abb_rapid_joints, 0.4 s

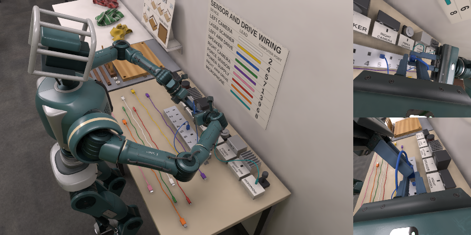R joints 68 35 -77 73 131 -56 -75, 545 -48 185, -1 87 -49, 100 1 -1, 16. L joints 83 26 -91 100 56 -51 93, 539 -30 205, 50 -47 -73, 1 -84 54, 21. Torso joints 440. Base. Camera -12 -936 1167, 33 64 -70, 89 -46 0
T_ROB_R: MoveAbsJ [68.2,35.2,-77.4,73.0,131.1,-56.4,-74.9], vmax, fine, tool0;
T_ROB_R: g_MoveTo 16.1;
T_ROB_L: MoveAbsJ [82.5,26.4,-91.4,100.1,56.0,-51.1,93.4], vmax, fine, tool0;
T_ROB_L: g_MoveTo 21.4;
Set_torso [440.2];
Set_base [0.0,0.0,0.0];

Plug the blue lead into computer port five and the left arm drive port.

T_ROB_R: g_MoveTo 0.0;
T_ROB_L: g_MoveTo 0.0;
